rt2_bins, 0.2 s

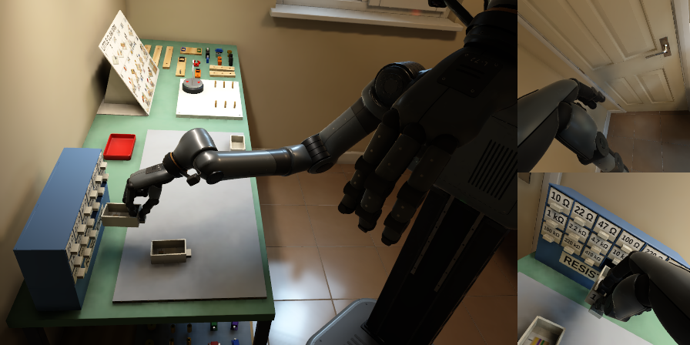R 614 -501 111, 26 4 -96, 80 -57 20, 0, tips 16 42 123, 24 56 124, 6 54 124, -13 41 62. L 604 60 580, 0 0 -100, -100 0 0, 96, tips 17 13 122, 29 -106 123, 6 -107 125, -18 -107 121. Camera 923 182 812, -57 -55 -61, -75 65 11

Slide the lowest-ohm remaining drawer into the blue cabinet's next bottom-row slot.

0 132 125 128 128 127 128 255 128 128 129 128 128 128 128 128 128 128 128 127 128 128 128 128 128 128 0 128 128 128 128 128 128 128 128 128 128 128 128
